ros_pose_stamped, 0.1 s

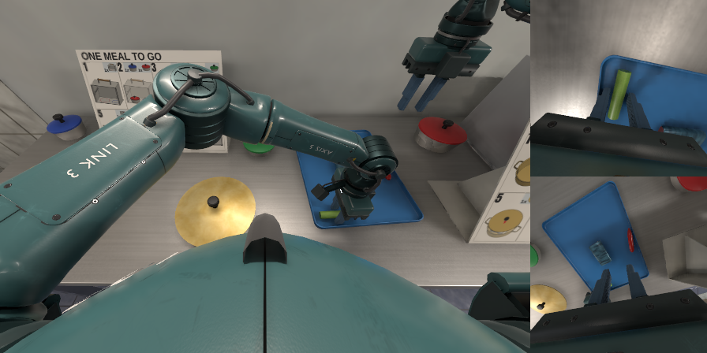R 500 -333 234, 0 0 -100, -13 -99 0, 28. L 338 -190 21, 0 0 -100, 100 5 0, 31. Base. Head 0 52. Camera 105 0 474, 62 0 -79, 0 -100 0
right_pose: {position: {x: 0.4999, y: -0.3329, z: 0.2339}, orientation: {x: 0.998, y: -0.067, z: -0.002, w: 0.001}}
right_gripper: {position: 0.0283}
left_pose: {position: {x: 0.3378, y: -0.1896, z: 0.0213}, orientation: {x: 0.690, y: 0.724, z: 0.001, w: 0.001}}
left_gripper: {position: 0.0306}
base: {forward: 0.0000, left: 0.0000, turn_left: 0.000}
head: {pan: -0.001, tilt: 0.907}

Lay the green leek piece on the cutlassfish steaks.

right_pose: {position: {x: 0.4999, y: -0.3329, z: 0.2337}, orientation: {x: 0.998, y: -0.067, z: -0.002, w: 0.002}}
left_pose: {position: {x: 0.3377, y: -0.1897, z: 0.0198}, orientation: {x: 0.690, y: 0.724, z: 0.001, w: 0.001}}
base: {forward: 0.0000, left: 0.0001, turn_left: 0.000}
